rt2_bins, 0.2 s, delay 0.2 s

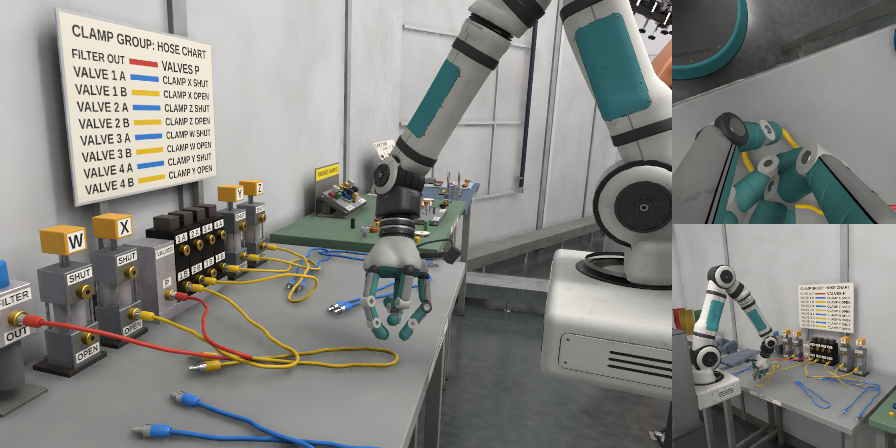R 384 87 55, -14 43 -89, 91 41 6, 23, tips 0 -16 146, -20 7 93, 16 21 147, -9 13 146, 12 4 124. Base. Camera 159 806 393, 40 -89 -22, -91 -41 1

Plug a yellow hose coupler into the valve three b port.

0 128 127 124 128 128 128 218 128 128 128 128 128 128 128 128 128 128 128 128 128 128 128 128 128 128
